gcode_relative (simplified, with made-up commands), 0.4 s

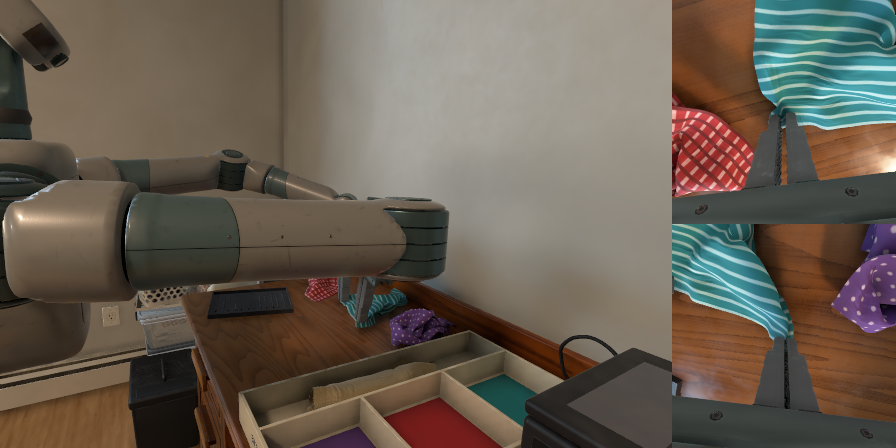R 671 -3 41, 0 21 -98, -11 -97 -21, 2. L 735 174 18, 0 -1 -100, -17 -99 1, 6. Base. Camera 159 -708 423, 52 84 -18, 85 -52 2

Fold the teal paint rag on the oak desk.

T1 G91 G1 X-2.4 Y-8.6 Z-4.5 A-1.8 B0.4 C-2.5 S0.0
T2 G91 G1 X0.0 Y0.0 Z0.0 A0.0 B0.0 C0.0 S4.6
